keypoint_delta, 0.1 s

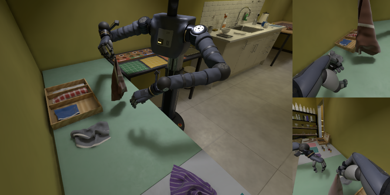R -191 335 832, 47 81 -36, -26 -26 -93, 0, tips 13 48 124, 22 49 125, 3 49 125, -12 47 122, -28 49 109. L -36 550 664, -14 94 30, 99 10 14, 30, tips 15 -25 124, 21 -70 125, 4 -69 125, -13 -70 122, -28 -72 109. Base. Camera 732, 1 61 79, 100 -2 0

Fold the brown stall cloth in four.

R499500495505501509508501509t505524488i496484493m501494497r500500500l500500500 L501505495492491519501492518t500499500i500500500m500500500r500500500l500500500 B500500500
